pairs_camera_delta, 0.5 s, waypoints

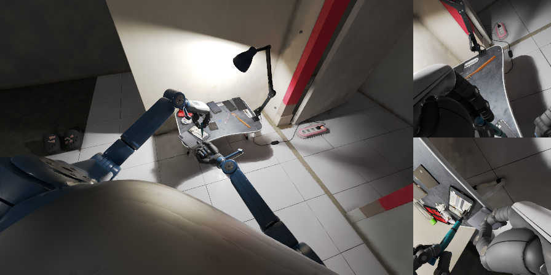R -45 8 977, -62 -77 16, -25 39 89, 0, tips 46 111 135, 41 156 173, 7 57 91, -14 54 83, -31 53 78. L -32 -74 1009, 3 63 77, -83 45 -34, 5, tips 21 -54 177, 34 -80 178, 9 -81 178, -14 -61 79, -32 -60 72. Camera 1115, 0 -65 -76

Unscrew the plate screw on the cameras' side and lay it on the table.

R: position x=+1 y=+1 z=+0 thumb thumb_x=+0 thumb_y=+1 thumb_z=+0 index index_x=+0 index_y=+0 index_z=+0 middle middle_x=+0 middle_y=+0 middle_z=+0 ring ring_x=+0 ring_y=+0 ring_z=+0 little little_x=+0 little_y=+0 little_z=+0 | L: position x=+1 y=-5 z=+3 rotation rx=-0.7 ry=+30.9 rz=+34.7 grip=-5 thumb thumb_x=+1 thumb_y=-14 thumb_z=-4 index index_x=-2 index_y=+8 index_z=-3 middle middle_x=-1 middle_y=+8 middle_z=-3 ring ring_x=+0 ring_y=+0 ring_z=+0 little little_x=+1 little_y=+0 little_z=+0
